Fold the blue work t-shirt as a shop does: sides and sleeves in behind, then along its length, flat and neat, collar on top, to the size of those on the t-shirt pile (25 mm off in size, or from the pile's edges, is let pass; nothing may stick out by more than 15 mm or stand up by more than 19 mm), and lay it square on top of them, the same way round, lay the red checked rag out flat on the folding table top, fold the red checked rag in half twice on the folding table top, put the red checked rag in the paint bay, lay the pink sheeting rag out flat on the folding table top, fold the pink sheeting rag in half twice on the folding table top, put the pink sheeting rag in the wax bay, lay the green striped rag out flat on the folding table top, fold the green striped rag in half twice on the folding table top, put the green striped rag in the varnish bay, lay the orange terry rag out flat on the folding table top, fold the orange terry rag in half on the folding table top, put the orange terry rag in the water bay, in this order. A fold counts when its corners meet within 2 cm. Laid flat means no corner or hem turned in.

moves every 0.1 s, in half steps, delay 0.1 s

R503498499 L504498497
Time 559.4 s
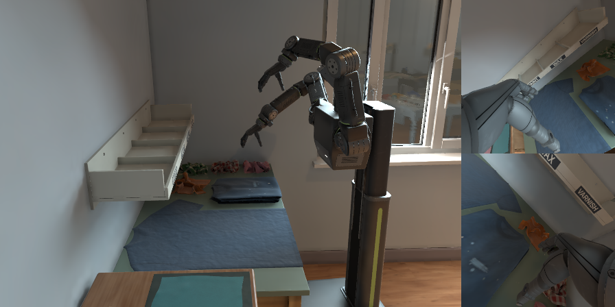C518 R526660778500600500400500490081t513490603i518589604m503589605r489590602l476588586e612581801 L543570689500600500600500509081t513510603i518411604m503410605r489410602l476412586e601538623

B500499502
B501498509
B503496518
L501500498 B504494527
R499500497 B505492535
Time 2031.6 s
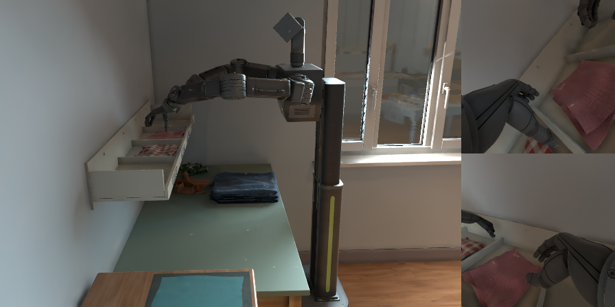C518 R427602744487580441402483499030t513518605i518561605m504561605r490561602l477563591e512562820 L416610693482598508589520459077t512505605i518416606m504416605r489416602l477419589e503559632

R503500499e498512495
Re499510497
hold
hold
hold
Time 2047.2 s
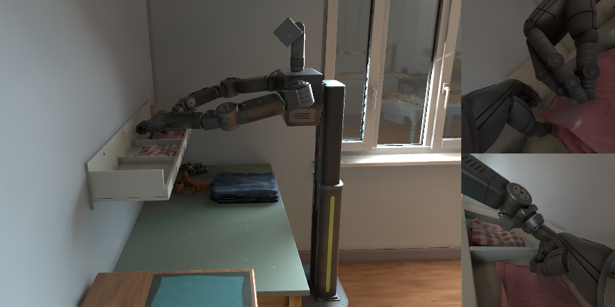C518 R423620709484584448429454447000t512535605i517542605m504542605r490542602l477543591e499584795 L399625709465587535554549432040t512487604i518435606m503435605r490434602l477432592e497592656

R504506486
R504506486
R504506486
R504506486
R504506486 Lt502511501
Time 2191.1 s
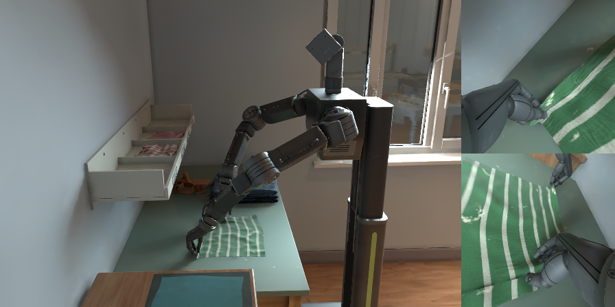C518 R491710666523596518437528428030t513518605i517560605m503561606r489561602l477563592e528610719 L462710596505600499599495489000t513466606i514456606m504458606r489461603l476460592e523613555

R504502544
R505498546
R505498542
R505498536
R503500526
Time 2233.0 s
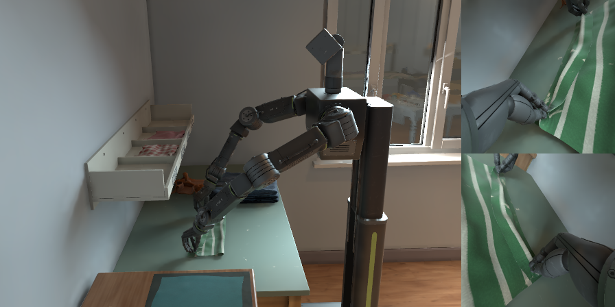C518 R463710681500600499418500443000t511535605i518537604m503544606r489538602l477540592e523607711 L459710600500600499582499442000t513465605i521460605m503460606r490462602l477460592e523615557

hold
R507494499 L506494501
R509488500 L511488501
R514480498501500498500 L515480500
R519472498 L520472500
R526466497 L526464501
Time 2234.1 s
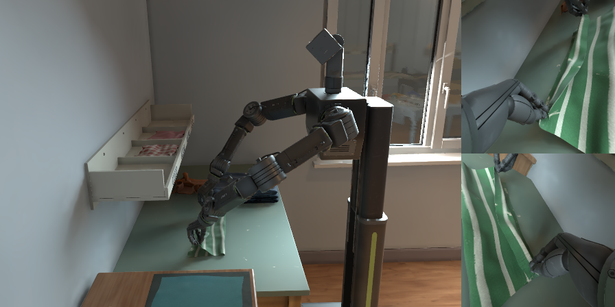C518 R470701681501600500418501443000t511535605i518537604m503544606r489538602l477540592e531604727 L466701600500600499582500443000t513465605i521460605m503460606r490462602l477460592e528612543

R546472497 L544472501
R547474498 L544474501
R548476500 L544474501
R550478501 L547478500
R550482501 L547482500
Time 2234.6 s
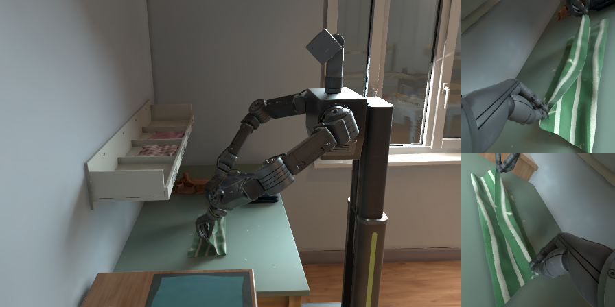C518 R480695681501600500418501443000t511535605i518537604m503544606r489538602l477540592e538604736 L475695601500600499582500443000t513465605i521460605m503460606r490462602l477460592e533612535

R553486500 L547488500
R555492501 L545492499
R551498500 L542496500
R534504498 L529502498
R514506498 L511502501
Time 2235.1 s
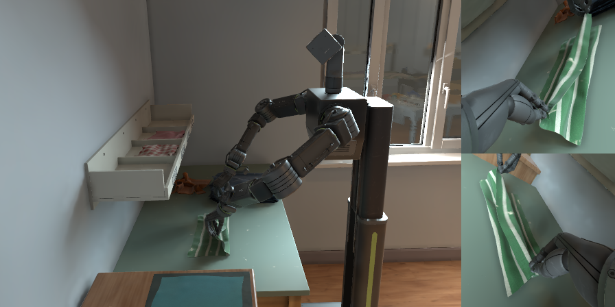C518 R489693681501600500418501442000t511535605i518537604m503544606r489538602l477540592e545605742 L483693601500600499582500443000t513465605i521460605m503460606r490462602l477460592e537613531

R487504499 L487504499
R467504500 L470502499
R455504501 L458502500
R452504500 L453502500
R453510500 L454508499
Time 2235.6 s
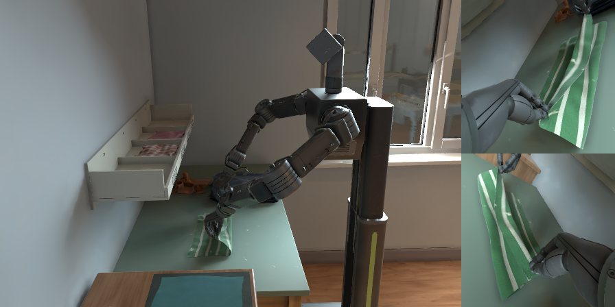C518 R483695681501600500418501442000t511535605i518537604m503544606r489538602l477540592e541605738 L478694600500600500582499442000t513465605i521460605m503460606r490462602l477460592e534612534

R456516499 L457516498e473496534
R461524499 L459522498e473500538
R463530498 L463528498e478504538
R467534500 L465532499e478508543
R470534499 L467536500
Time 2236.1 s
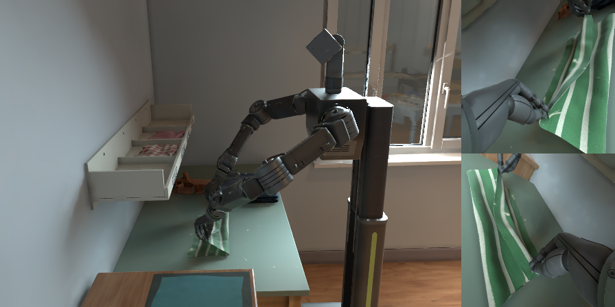C518 R475700681501600500418501442000t511535605i518537604m503544606r489538602l477540592e534606731 L469699600501600500582499442000t513465605i521460605m503460606r490462602l477460592e529612541

R474534499 L470538499
R477534498 L473538501
R481534498 L479536501
R484530497 L484532501
R489522499 L488524501
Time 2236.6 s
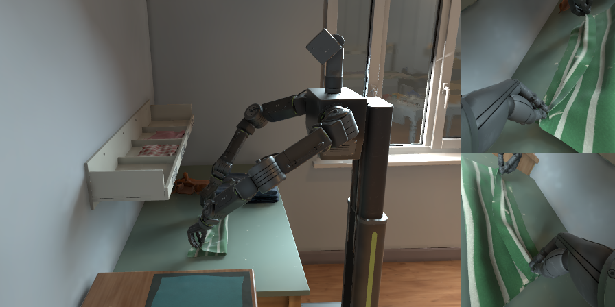C518 R470708681501600500418501442000t511535605i518537604m503544606r489538602l477540592e529608722 L463707600501600500582499442000t513465605i521460605m503460605r490462602l477460592e526615550

R494514499 L494518499
hold
R503502499
hold
hold
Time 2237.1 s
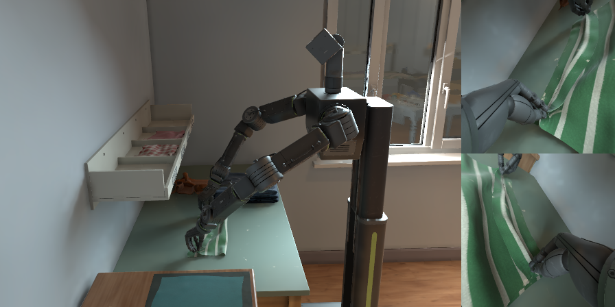C518 R468710681501600500418501442000t511535605i518537604m503544606r489538602l477540592e528609719 L462710600500600500582499442000t513465605i521460605m503460605r490462602l477460592e525616553

hold
hold
hold
L506498501
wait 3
R503498499t504522490 L504498502t502477490
R501498498t503513494i499499499m500497497r500505501l499505501 L502498501t502486494i496506497m501500498r499495501l499495501
R499496497t502496499i500511502m500509500r500511501l498512501 L500496500t500503499i497492501m500489501r499486501l498488501
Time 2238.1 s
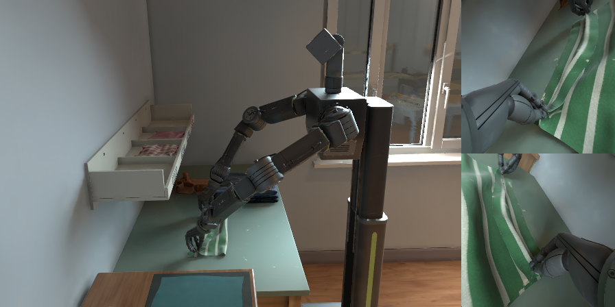C518 R468710681501600500418501442000t511535605i518538604m503544606r489539602l477541592e528609719 L462710600500600500582499442000t513465605i521459605m503459606r489461602l476459592e525616553

R498494499t501483500i500521501m501512499r499520501l499522501 L498494499t500515500i498483501m500479502r500479500l499478500
R498488499t502481500i501519501m501516499r500516500l500517500 L498488499t501518500i497481500m501483500r500485500l500483500
R502484501t501486500i500515499m500511499r501509499l501509499 L501484498t501516500i498485499m501489499r501493499l501491499
R504482500i500508499m500505500r501506499l502504499 L503482499t500507499i499493499r500495500l502496499
R506482501t500499500i499504500 L505482498t500502500i500499500
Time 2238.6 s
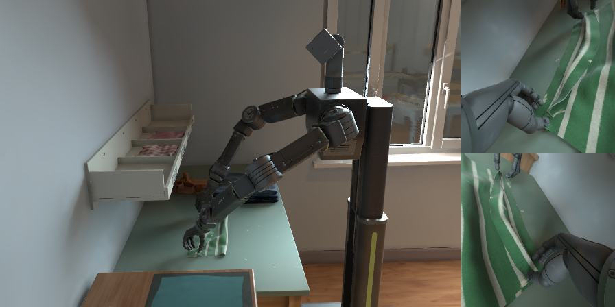C518 R467708681501600500418501442028t513518604i518558605m503560605r489558602l476560592e527607719 L461708600500600500582499443030t513482604i517439605m504440606r489443602l476439592e525614552

R509484500 L506484501r500497500
R508486502 L507486499
R506490501 L507490499t500499500
L507492499
R505496498
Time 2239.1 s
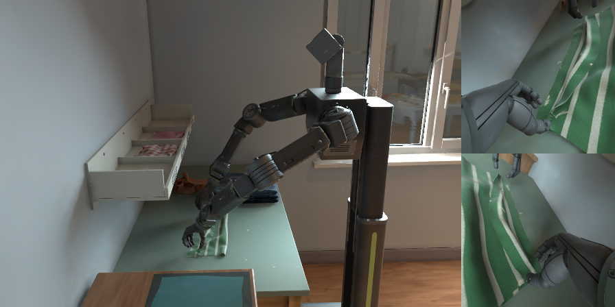C518 R468706681501600500418501442030t513518604i517561605m503560605r490561602l477562592e528606721 L462706600500600499582500442031t513482604i518440606m504439605r489439602l477437592e525613550

hold
hold
hold
R507496499500502500500 L509496500500498500500
R511494501500504500500 L513494500
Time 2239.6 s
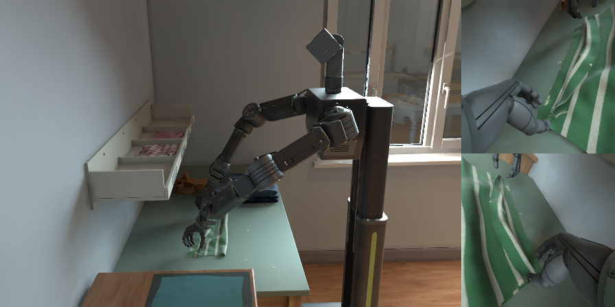C518 R468705681501600500418501443030t513518604i517561605m503560605r490561602l477562592e528606721 L462705600500600499582499443030t513482604i518440606m504439605r489439602l477437592e525613550

R517490501500506500500 L521490497500494500500
R522484504500508500500 L527484495500492500500
R528478506499512502500 L533478496502488501500
R532474508499514502500 L536474495502486501500
R534474512501516503500 L538472494502486501500
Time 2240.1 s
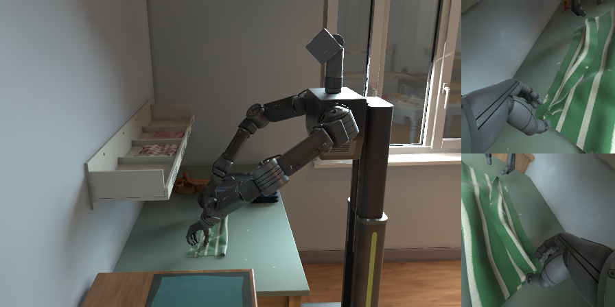C518 R473702682501600500414501449030t513518604i517561605m503560605r490561602l477562592e535609730 L468702599500600500586500449030t513482604i518440606m504439605r489439602l477437592e530615543

R533472513502514501500 L538474494500486500500
R531476510500514500500 L536476495500486500500
R525478507500512500500 L530480496500488500500
R520484505499510502500 L524484496500490500500
R514488504 L519490498
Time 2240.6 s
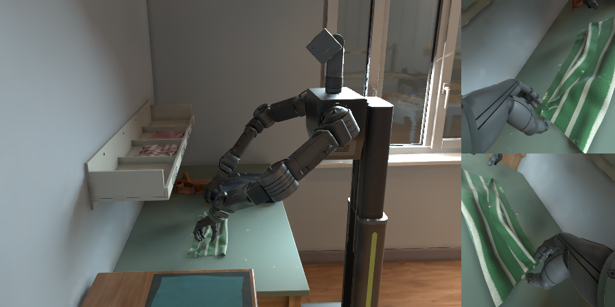C518 R478698684500600501410500457030t513518604i517561605m503560605r490561602l477562592e542610737 L473698598500600500590500456030t513482604i518440606m504439605r489439602l477437592e535617536

R510492502500504500500 L512494499500496500500
L506496501
hold
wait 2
L503498499
hold
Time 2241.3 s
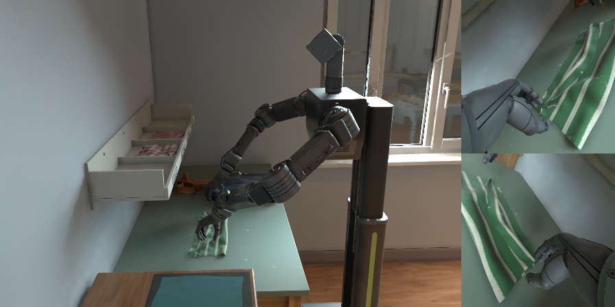C518 R479697685500600500409500458030t513518604i517561605m503560605r490561602l477562592e543610738 L475697598500600500591500458030t513482604i518440606m504439605r489439602l477437592e536617535

R500500500
hold
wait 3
R505498494500496500500 L504500500501498498500
R506498487501492498500 L504500500500498496500
R507498475504486495500 L505500503499496493500
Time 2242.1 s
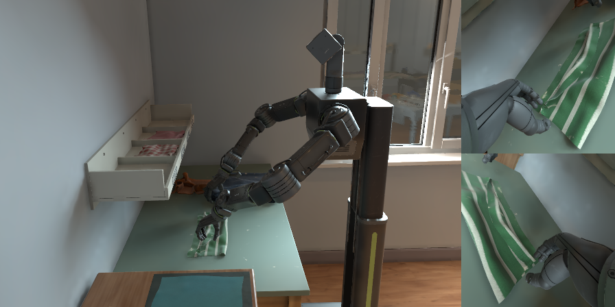C518 R479697684501600501410501456030t513518604i517561605m503560605r490561602l477562592e543610738 L475697598502600500591498458030t513482604i518440606m504439605r489439602l477437592e536617535

R506500463505482494500e464480474 L505498504495494491500
R508500451509476491500 L506498507494492489500e481488518
R511502443510472489500 L506500507493490486500
R514502438510468489500 L506502507494490484500
R514502436510466487500 L506504507494490484500
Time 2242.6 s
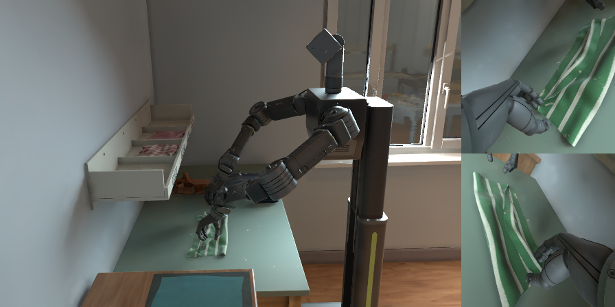C518 R480698675506600506419509442030t513518604i517561605m503560605r490561602l477562592e534606731 L476698599510599497593490464030t513482604i518440606m504439605r489439602l477437592e533615538

R512502437510466487500 L506504507494490484500
R510504436510468487500e453484436 L506506507494490484500
R511506434510470489500e463498438 L506508507494490484500
R512508433508470488500e469506439 L506510507493490486500
R511512434507474490500e471510438 L505516509495492487500
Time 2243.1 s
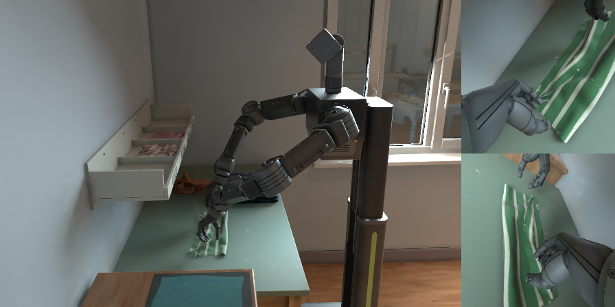C518 R483699660513598516437521425030t513518604i517561605m503560605r490561602l477562592e526603718 L477700601522597494593477472030t513482604i518440606m504439605r489439602l477437592e530615543

R510516436506476492500e473514435 L504522506494494489500
R507526446 L500530504
R502536457 L499536502497496496500
R503542470 L499538502
R502542481 L500538500
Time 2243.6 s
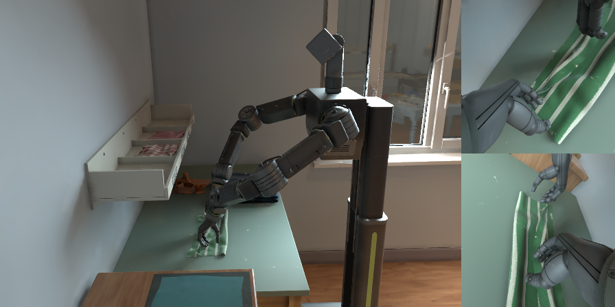C518 R483706651514597520444524421030t513518604i517561605m503560605r490561602l477562592e522608707 L477706601527596493593472475030t513482604i518440606m504439605r489439602l477437592e528618548

R502534490 L500530500
R502526496 L499522502
hold
R503506499
L502500501
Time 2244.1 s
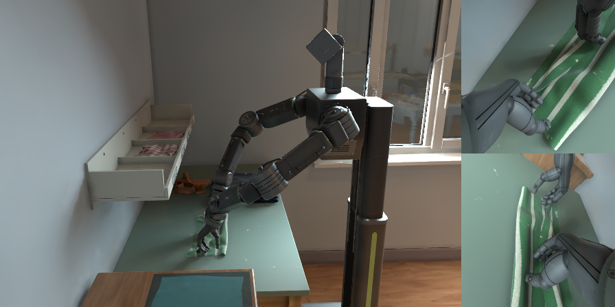C518 R483710650514597520444524421030t513518604i517561605m503560605r490561602l477562592e523612704 L477710601527596493593472475030t513482604i518440606m504439605r489439602l477437592e529621550

hold
hold
hold
hold
L500498500
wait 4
R502500501
R502502501
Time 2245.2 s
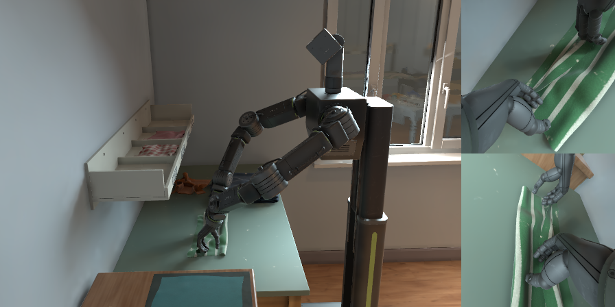C518 R483710650514597520444524421030t513518604i517561605m503560605r490561602l477562592e523612704 L476710601527596493593472475030t513482604i518440606m504439605r489439602l477437592e529621551

R504504500
R504504500
R504504500
R502504501
R502504501
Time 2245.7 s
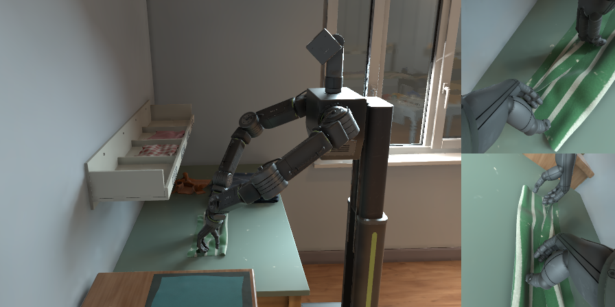C518 R483711650514597520444524421030t513518604i517561605m503560605r490561602l477562592e523613704 L476710601527596493593472475030t513482604i518440606m504439605r489439602l477437592e529621551

R502504501
R504506500
Rm500501500
hold
R504504502
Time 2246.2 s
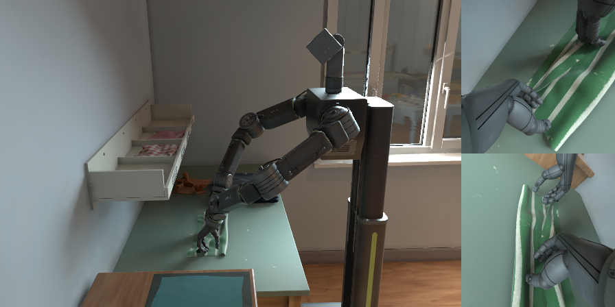C518 R483712650514597519444523421029t513518604i517559605m504559605r490561602l477562592e523614703 L476710601527596493593472475030t513482604i518440606m504439605r489439602l477437592e529621551

hold
Rm500502501
Ri500502500m500503501
hold
L500498500
Ri501502501 L497498501
R504504502i501503501m499504501 L493498501
L487498500
L482498500
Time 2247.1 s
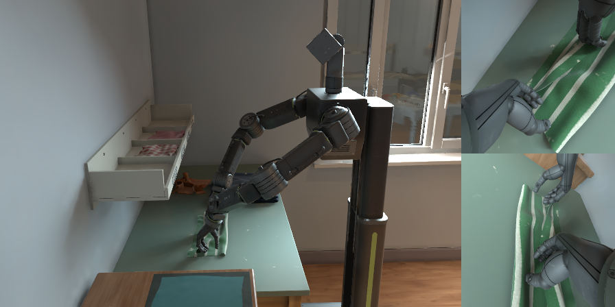C518 R483712650513597519444523421030t513518604i518560605m503560605r490561602l477562592e523614703 L475710601527596493593472475030t513482604i518440606m504439605r489439602l477437592e528621552

Ri500503501 L478498501500502500500
R505502503 L474498499
Rm500504502 L471498500
Ri500504501 L471498500
R504504502 L471498502
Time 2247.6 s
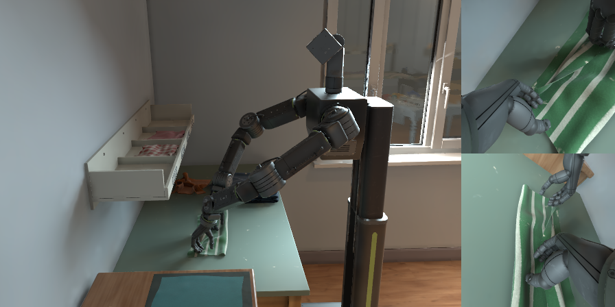C518 R483712650513597519444523421030t513518604i518560606m503561605r490561602l477562592e523613704 L470710601527596492592472474030t513482604i518440606m504439605r489439602l477437592e527621555

L471500502
R504504500 L469500501
R504502500 L474500503499502502500
Rm501503501 L480500504499508502500
Ri500503500 L494500508501516503500e494498517
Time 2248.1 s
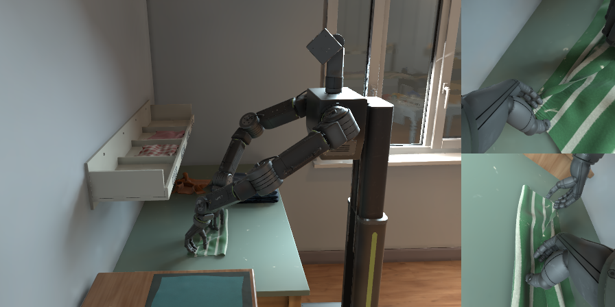C518 R483712650513597519444524421030t513518604i518560606m503561606r490561602l477562592e523613704 L464710602527596492592472473030t513482604i518440606m504439605r489439602l477437592e526622561

L507498510501524503500
Ri500503500 L515498516501530503500
L521498516501534503500
L521498521501536503500
Rm500503500 L520498523502534501500
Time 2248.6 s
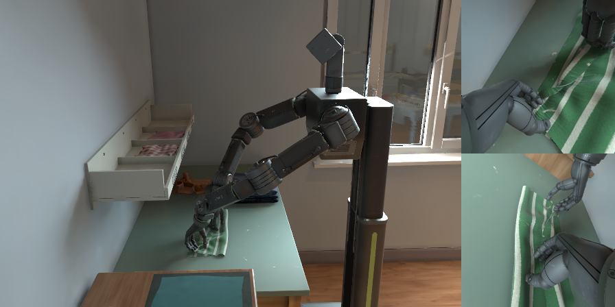C518 R483712650513597519444524421031t513518604i518561605m504561606r490561602l477562592e523613704 L465710605523597487585474454030t513482604i518440606m504439605r489439602l477437592e525621561

L519500526502532501500
L515500529502530501500
Ri500502500 L513500528501528503500
Rm499502501 L512500530501522503500
Rm499501501 L512500530501516503500
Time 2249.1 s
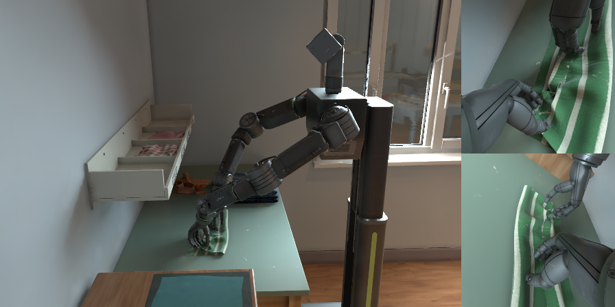C518 R483712650514597519444524421031t513518604i518561605m504562605r490561602l477562592e523613703 L468711610519597484574475437030t513482604i518440606m504439605r489439602l477437592e526622562

R504504500 L510500531
L508500530
R504502502 L508498530
L508498530
Rm500502501 L508498530
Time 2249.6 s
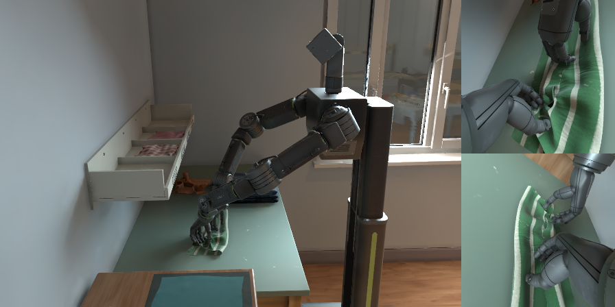C518 R483712650513597519444524421031t513518604i517561605m503561605r490561602l477562592e523613703 L469711617517597483572476434030t513482604i518440606m504439605r489439602l477437592e525623566

R504504502 L507498528
L507498528
L505500522
R504502502i500501501m500502501 L503500517
L504500511
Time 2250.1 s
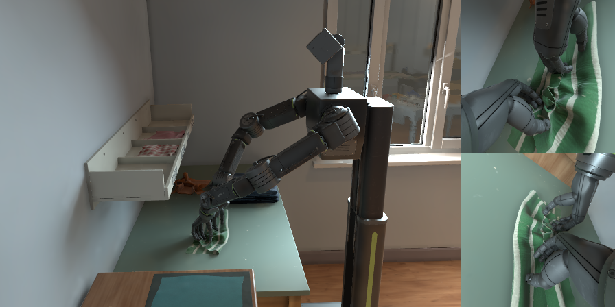C518 R483712650513597519444523421030t513518604i518561605m503561605r490561602l477562592e523614703 L470711622517597483572476434030t513482604i518440606m504439605r489439602l477437592e525624569

L504498506
hold
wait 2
L501492498
L501486498e493488497
Ri500502500m501501501 L500474496
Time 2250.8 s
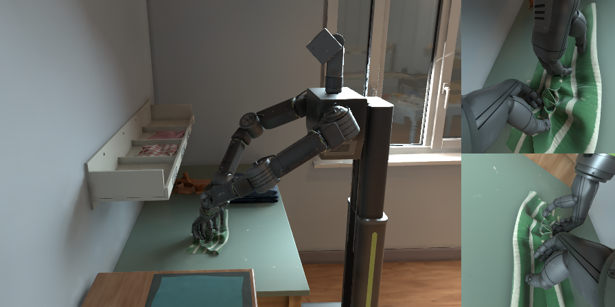C518 R483712650514597519444523421030t513518604i518561606m503561605r490561602l477562592e523613704 L470710622517597483572476435030t513482604i518440606m504439605r489439602l477437592e525623569

L501464494
L505456485
L508452473
R504504500i500501500m500502500 L511454463
L513456458
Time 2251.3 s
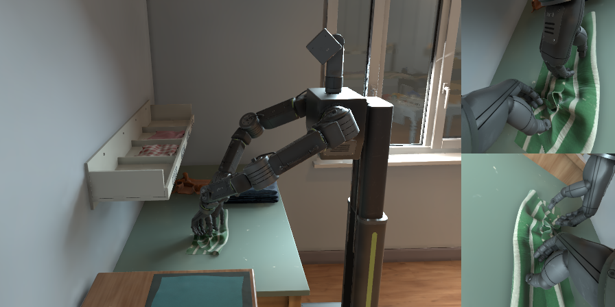C518 R483712650513597519444523421030t513518604i518561605m504560606r490561602l477562592e523613704 L470703620517597483572476435030t513482604i518440606m504439605r489439602l477437592e523617561

Rm499502500 L515460454501498498500
L513464453504496502500
R505502503 L512470455507490508500
L512476459511484514500
Rm500502501 L513482468514480518500
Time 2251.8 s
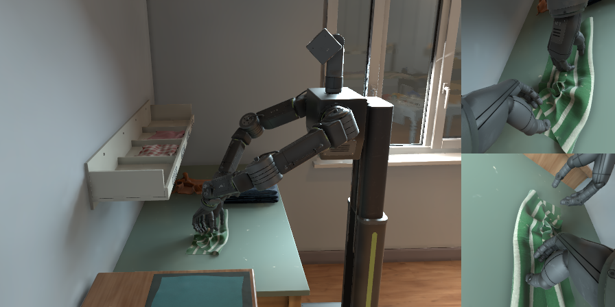C518 R483712650514597519444524421030t513518604i518560605m503561605r490561602l477562592e523614704 L473695610515598486574480436030t513482604i518440606m504439605r489439602l477437592e526613548

L512488475516478518500e528506449
L511492481514480518500
R504504502 L509494486512482517500
L507496490509486513500
L505498494508490511500
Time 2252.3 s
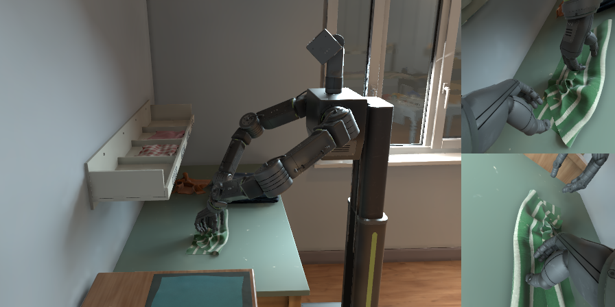C518 R483712650513597519444524421030t513518604i518561605m503561605r490561602l477562592e523614704 L474693606504600497584495447030t513482604i518440606m504439605r489439602l477437592e532616539

R504502502
hold
R504504502
hold
Ri501502500m500502501 L502498501
hold
R504502502 L500498500498498499500
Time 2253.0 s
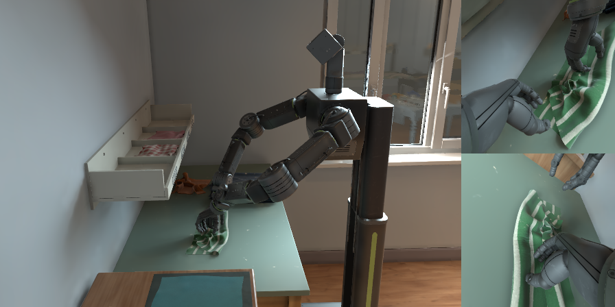C518 R483712650513597519444523421030t513518604i518560605m503560605r490561602l477562592e523614704 L474693605500600500586500449030t513482604i518440606m504439605r489439602l477437592e534617538

Ri500502501 L498500499496494498500
L494502499495490496500
L487504499493486492500
R505504503 L481506498492482489500
L477508498488476488500
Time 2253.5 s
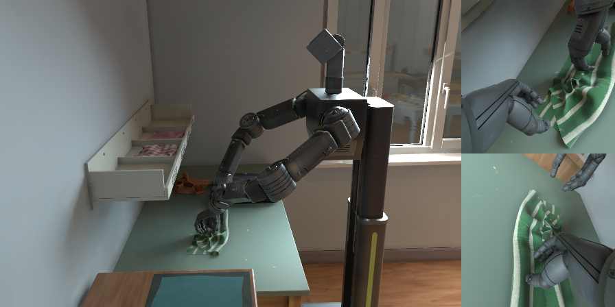C518 R483712650513597519444524421030t513518604i518560605m503561605r490561602l477562592e523614704 L472694604505600496590493457030t513482604i518440606m504439605r489439602l477437592e532617540

L473512496486472487500
L471514495484470486500
R504502502 L469520496483472485500
L469524496484472486500
L468530498486476487500
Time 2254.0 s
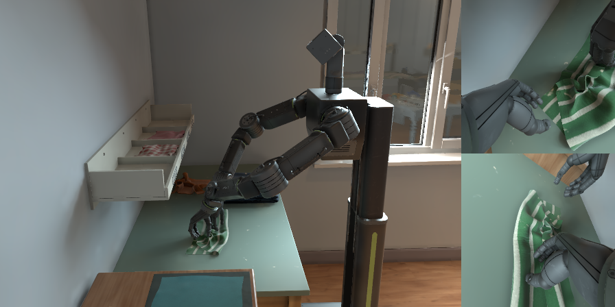C518 R483712650513597519444523421030t513518604i518561606m503561605r490561602l477562592e523614704 L466698603518598488595480478030t513482604i518440606m504439605r489439602l477437592e527618551

R504504502i499502500 L472534498489480490500
L477540498492486494500
L482544500
R504502502 L487544500
L491540500
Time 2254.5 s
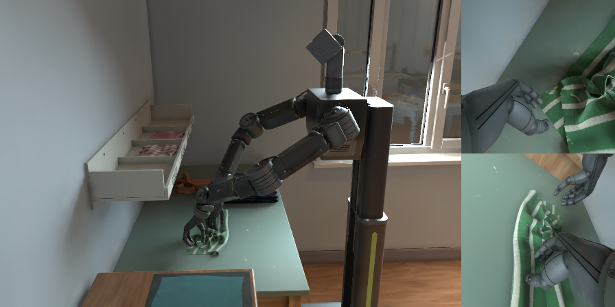C518 R483712650513597519444523421030t513518604i517561605m503561605r490561602l477562592e523614704 L461707603523596485596475486030t513482604i518440606m504439605r489439602l477437592e526623562

L496534500
Ri500502500 L498526499
Rm499503501 L500516500
Ri501502500
Ri501502501
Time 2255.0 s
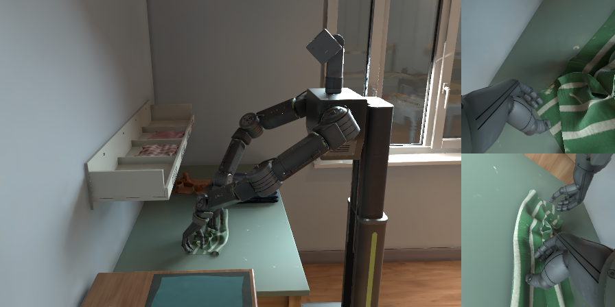C518 R483712650513597519444524421031t513518604i518561605m503561605r490561602l477562592e523614704 L461711603523596485596475486030t513482604i518440606m504439605r489439602l477437592e526625566

R504504500
Rm500502501
R504502500
Ri500502500
L502500501
R504504502 L503502499
hold
Rm501502501 L503502499
R504502500
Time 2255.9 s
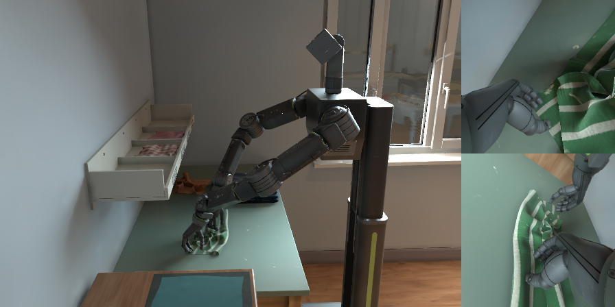C518 R483712650513597519444523421030t513518604i518561605m503561605r490561602l477562592e523614704 L461712603522596485596476486030t513482604i518440605m504439605r489439602l477437592e526626567

L502502501
Li500499500
R504504500
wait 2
R504502500 Li500498500
Rm500503500
L504500497
Ri500501501 L504500495
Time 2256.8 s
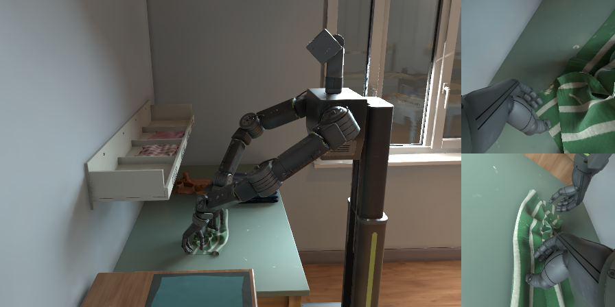C518 R483712650513597519444524421031t513518604i518561605m504561605r490561602l477562592e523614704 L461712603522596485596476486030t513482604i517440605m504439605r489439602l477437592e526626567

L503500493i501498501
Rm499502501 L503500488
R504504502 L502502486i500498501
L504502482
L505502480
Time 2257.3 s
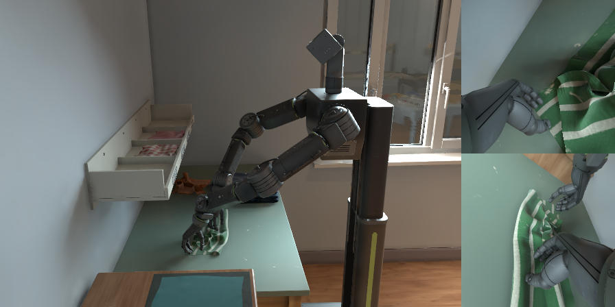C518 R483712650513597519444523421031t513518604i518560606m503562605r490561602l477562592e523614704 L461712601522596486596476486030t513482604i518440605m504439605r489439602l477437592e527626565

R504502502i500502500m500501501 L505500480
L504502482i500497500
R504504502 L503502484
hold
Rm500501501 L502500490
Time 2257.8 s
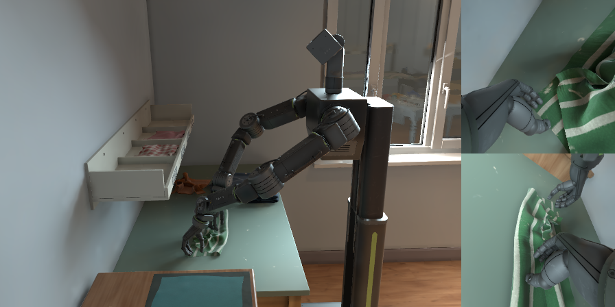C518 R483712650513597519444523421031t513518604i517561606m503561605r490561602l477562592e523614704 L461712598522596486596476486030t513482604i518439605m504439605r489439602l477437592e527625563

Ri500502500
R504502502
hold
Rm500501500
R504504502
Ri501501500m501500500
hold
Li500499501
Ri500501500
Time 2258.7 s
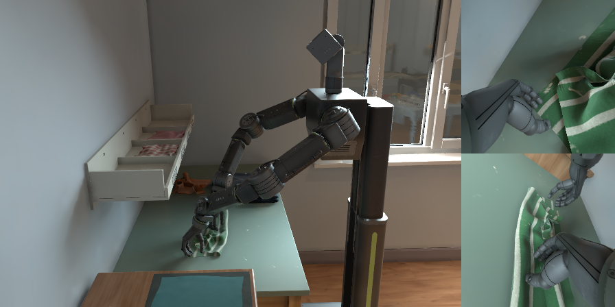C518 R483712650513597519444523421030t513518604i518561605m504561605r490561602l477562592e523614704 L461712597522596485596476486030t513482604i518440606m504439605r489439602l477437592e527625562

L503498499t500502500i499496501m500498500r500498500l500498500
Rm499500501 L503494499
L503486499i499495500
L502476501
Rm500501501 L503466504i501500499
R505502503 L502458510503500504500i501502499
L500458520504498506500
